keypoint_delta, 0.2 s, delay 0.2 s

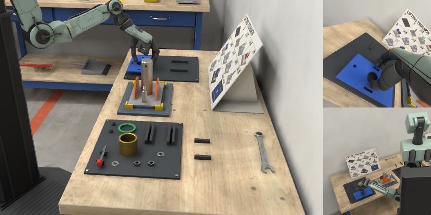R -80 610 1611, 0 100 0, 100 0 -7, 58, tips 20 24 150, 30 100 151, 8 102 149, -14 50 68. Base. Camera 1512, 1 47 88, 100 -1 0

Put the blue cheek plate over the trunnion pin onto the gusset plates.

R500500500543500497456500503t501522495i500477497m499476498r500502500 B500500500
